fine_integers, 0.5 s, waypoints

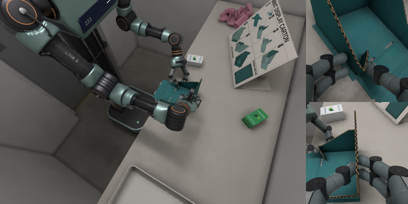R 572 -44 137, 2 77 -64, 100 -2 0, 0, tips 0 -6 144, 12 8 146, -12 8 146. L 457 76 33, 40 -60 -69, -66 -71 23, 23, tips 0 19 142, 12 -22 145, -12 -20 144. Base. Camera 633 -402 796, -29 35 -89, 87 48 -10
57171,-4416,13692,-17195,-16922,-8036,0,0,-648,14433,1151,764,14577,-1152,769,14588,45717,7569,3289,23822,-8078,8532,2288,0,1889,14224,1152,-2231,14473,-1152,-1986,14404,0,0,0

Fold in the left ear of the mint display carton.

57001,-4397,13306,-17205,-16910,-7949,0,0,1304,13355,1151,-756,13852,-1152,-827,13768,46260,7514,3295,25057,-3189,7008,254,0,784,14083,1152,-1031,14336,-1152,-1043,14311,7,4,2
